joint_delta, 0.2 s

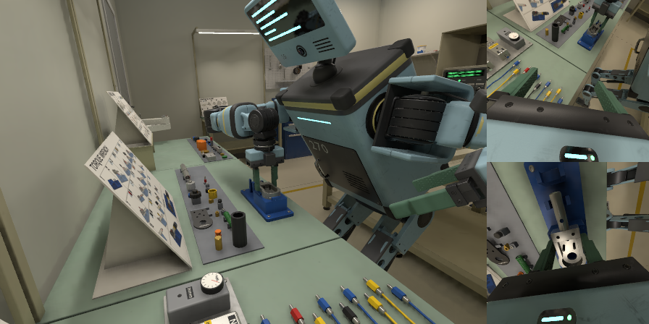R joints 117 18 -86 127 -92 94 -161, 330 -27 67, 0 0 -100, -100 0 0, 48. L joints 135 127 -88 128 140 -78 -64, 274 405 195, 34 -75 -58, -91 -41 0, 110. Torso joints 329. Base. Camera 631 651 368, -31 -91 -28, -94 34 -6

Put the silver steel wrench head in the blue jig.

R501501502502502501502490
